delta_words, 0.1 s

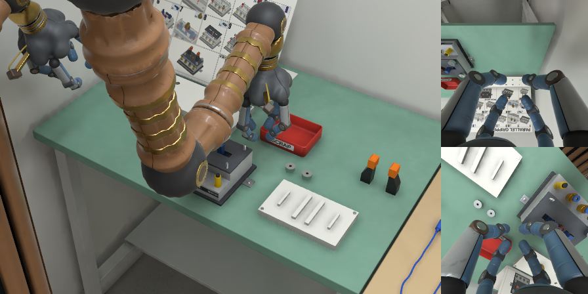R 96 991 1195, 1 100 0, -74 1 67, 34, tips 0 -27 179, 26 0 179, 0 26 179, -26 0 178. L -333 881 1280, 26 88 39, -94 33 -12, 50, tips 0 35 179, 35 0 179, 0 -35 179, -34 0 179. Base. Camera 1102, 0 66 75, 100 0 0

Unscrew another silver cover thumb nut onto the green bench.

R left 35 up 2 away 14 cw 9 tipleft 1 close 1t500500500i500500500m500500500r500500500 L right 0 close 1t500500499i500500500m500500500r500500500 B500500500
